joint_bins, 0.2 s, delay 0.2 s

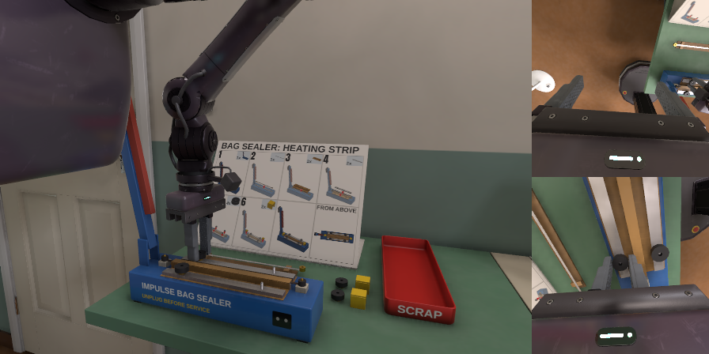R joints 109 6 -131 107 -48 7 -72, 392 -26 86, 0 -1 -100, -98 19 0, 24. L joints 139 44 -131 96 -83 33 132, 494 289 346, 0 0 -100, 0 -100 0, 110. Torso joints 773. Base. Camera -130 -349 341, 92 33 -18, 34 -94 0

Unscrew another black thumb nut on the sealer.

128 128 128 128 128 128 128 91 128 128 128 128 128 128 128 255 128 128 128 128
